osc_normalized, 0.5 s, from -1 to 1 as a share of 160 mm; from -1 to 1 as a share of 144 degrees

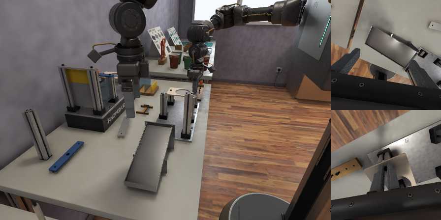R 517 -218 906, 0 -1 -100, 14 99 -1, 9. L 609 315 1067, 0 0 -100, 30 -95 0, 110. Base. Camera 385 748 1301, 26 -84 -47, -95 -30 1

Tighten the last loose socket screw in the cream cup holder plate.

[0.000, 0.000, -0.006, 0.002, 0.003, 0.259, 0.64, 0.000, 0.000, 0.000, 0.000, 0.000, 0.000, -1.00, 0.000, 0.000, 0.000]
